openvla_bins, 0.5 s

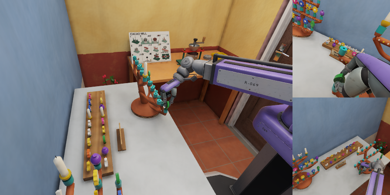R 109 36 814, -2 95 31, -96 6 -26, 0, tips 15 38 122, 17 58 122, 7 33 70, -8 28 64, -17 31 57. Base. Camera 1468, 4 -80 -60

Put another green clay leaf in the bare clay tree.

128 129 129 128 128 128 1 126 117 132 127 138 130 128 128 128 128 128 128 128 128 128 128 128 128
